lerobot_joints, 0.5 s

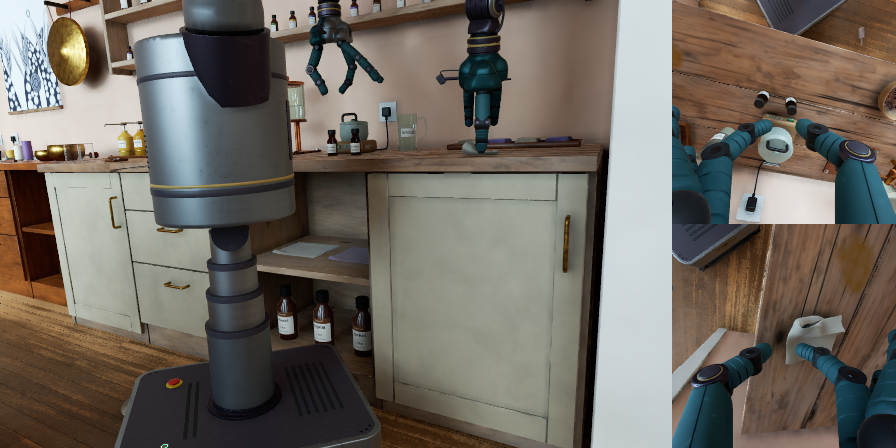R joints -8 54 -2 98 -22 24 -33, 719 -15 945, 10 18 -98, 51 84 21, 40, tips 0 -35 232, 37 164 206, 0 33 235, -37 164 207. L joints 19 6 -12 127 -26 39 -44, 423 479 1147, 0 0 -100, -85 53 0, 39, tips 0 35 232, 37 -164 206, 0 -33 235, -37 -164 207. Torso joints 241. Camera -14 -1203 992, 24 95 -20, 97 -25 -5
{"right_j1.pos": -7.9, "right_j2.pos": 54.3, "right_j3.pos": -1.6, "right_j4.pos": 98.5, "right_j5.pos": -21.5, "right_j6.pos": 24.0, "right_j7.pos": -33.3, "right_grip.pos": 20, "right_thumb_x.pos": 0.0, "right_thumb_y.pos": -35.1, "right_thumb_z.pos": 231.6, "right_index_x.pos": 36.8, "right_index_y.pos": 164.0, "right_index_z.pos": 206.4, "right_middle_x.pos": 0.0, "right_middle_y.pos": 32.9, "right_middle_z.pos": 234.8, "right_ring_x.pos": -36.8, "right_ring_y.pos": 164.3, "right_ring_z.pos": 206.6, "left_j1.pos": 18.8, "left_j2.pos": 6.0, "left_j3.pos": -11.8, "left_j4.pos": 126.7, "left_j5.pos": -25.6, "left_j6.pos": 39.4, "left_j7.pos": -43.6, "left_grip.pos": 20, "left_thumb_x.pos": 0.0, "left_thumb_y.pos": 35.1, "left_thumb_z.pos": 231.9, "left_index_x.pos": 36.8, "left_index_y.pos": -163.8, "left_index_z.pos": 206.1, "left_middle_x.pos": 0.0, "left_middle_y.pos": -32.6, "left_middle_z.pos": 234.6, "left_ring_x.pos": -36.8, "left_ring_y.pos": -164.1, "left_ring_z.pos": 206.6, "t1.pos": 240.6}

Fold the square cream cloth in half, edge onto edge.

{"right_j1.pos": -12.6, "right_j2.pos": 52.0, "right_j3.pos": -2.4, "right_j4.pos": 93.9, "right_j5.pos": -21.0, "right_j6.pos": 35.3, "right_j7.pos": -31.2, "right_grip.pos": 20, "right_thumb_x.pos": 0.0, "right_thumb_y.pos": -35.2, "right_thumb_z.pos": 231.6, "right_index_x.pos": 36.9, "right_index_y.pos": 164.0, "right_index_z.pos": 206.4, "right_middle_x.pos": 0.0, "right_middle_y.pos": 33.2, "right_middle_z.pos": 234.8, "right_ring_x.pos": -36.9, "right_ring_y.pos": 163.7, "right_ring_z.pos": 206.6, "left_j1.pos": 18.9, "left_j2.pos": 6.2, "left_j3.pos": -11.8, "left_j4.pos": 126.5, "left_j5.pos": -25.4, "left_j6.pos": 39.5, "left_j7.pos": -43.8, "left_grip.pos": 20, "left_thumb_x.pos": 0.0, "left_thumb_y.pos": 35.3, "left_thumb_z.pos": 231.8, "left_index_x.pos": 36.9, "left_index_y.pos": -163.9, "left_index_z.pos": 206.1, "left_middle_x.pos": 0.0, "left_middle_y.pos": -32.7, "left_middle_z.pos": 234.5, "left_ring_x.pos": -36.9, "left_ring_y.pos": -164.5, "left_ring_z.pos": 206.2, "t1.pos": 240.6}
